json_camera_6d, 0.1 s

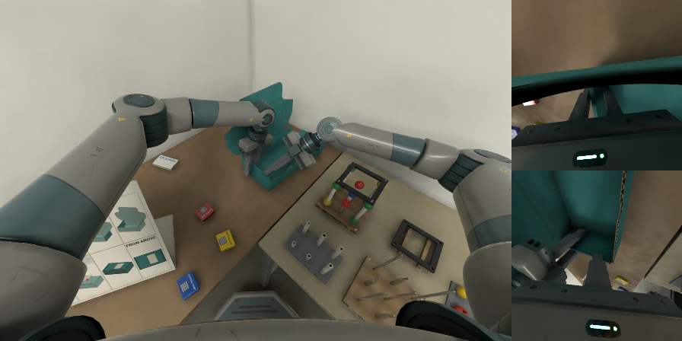R 47 4 697, -71 51 49, 45 86 -24, 0. L -23 2 778, -17 72 67, 72 -37 58, 28. Base. Head -2 50. Camera 626, 0 -64 -77
{"right": {"position": [0.047, 0.004, 0.697], "rotation": [0.539, -0.051, 0.840, 0.453, 0.859, -0.238], "gripper": 0.000}, "left": {"position": [-0.023, 0.002, 0.778], "rotation": [-0.669, -0.582, 0.463, 0.725, -0.372, 0.580], "gripper": 0.028}, "base": [0.000, 0.000, 0.000], "head": [-0.036, 0.872]}

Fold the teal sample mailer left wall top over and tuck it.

{"right": {"position": [0.046, 0.003, 0.694], "rotation": [0.551, -0.059, 0.832, 0.460, 0.854, -0.244], "gripper": 0.000}, "left": {"position": [-0.023, 0.002, 0.778], "rotation": [-0.669, -0.581, 0.464, 0.725, -0.371, 0.580], "gripper": 0.028}, "base": [0.000, 0.000, 0.000], "head": [-0.035, 0.871]}
